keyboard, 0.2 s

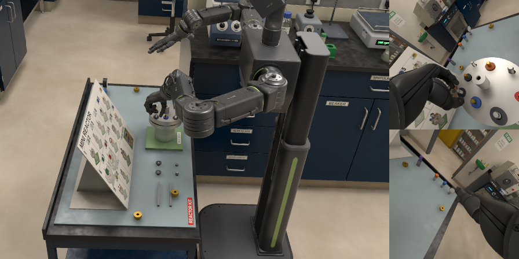R -42 938 1904, 0 100 1, -100 0 -5, 23, tips 46 87 62, 23 120 82, 4 126 89, -15 122 82, -33 103 72. L -67 978 1491, 0 100 0, 89 0 -46, 27, tips 13 -20 104, 20 -60 106, 6 -59 105, -8 -34 55, -18 -33 50. Base. Camera 1146, 5 57 82, 100 -8 0

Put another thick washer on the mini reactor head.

R> x1 L> d4 r9 s16 q1 z3
